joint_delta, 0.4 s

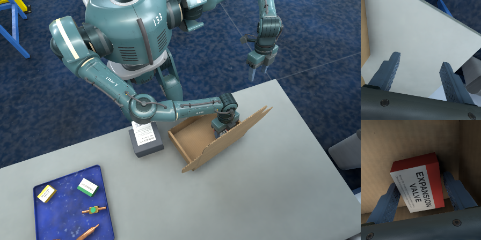R joints 75 -19 -98 54 69 -75 73, 460 176 21, 20 2 -98, -9 100 0, 65. L joints 88 94 -84 130 85 -84 41, 346 384 179, 20 2 -98, -9 100 0, 60. Torso joints 389. Base. Camera 656 -146 876, -37 19 -91, 48 87 -1

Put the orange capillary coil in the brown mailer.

R534518527556511460522500
